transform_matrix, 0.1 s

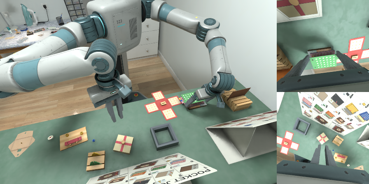R 513 -408 259, 1 -2 -100, -21 -98 2, 18. L 644 53 53, -30 18 -94, -50 -87 -1, 119. Base. Camera 804 -549 707, -52 46 -72, 70 71 -4
right matrix: 0.977 -0.212 0.006 0.513 -0.212 -0.977 -0.022 -0.408 0.011 0.021 -1.000 0.259; gripper: 0.018
left matrix: 0.812 -0.498 -0.304 0.644 -0.464 -0.867 0.181 0.053 -0.354 -0.005 -0.935 0.053; gripper: 0.119
base: 0.000 0.000 0.000

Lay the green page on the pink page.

right matrix: 0.977 -0.212 0.007 0.513 -0.212 -0.977 -0.023 -0.408 0.011 0.021 -1.000 0.259
left matrix: 0.807 -0.498 -0.317 0.645 -0.464 -0.867 0.182 0.052 -0.365 0.001 -0.931 0.051; gripper: 0.115
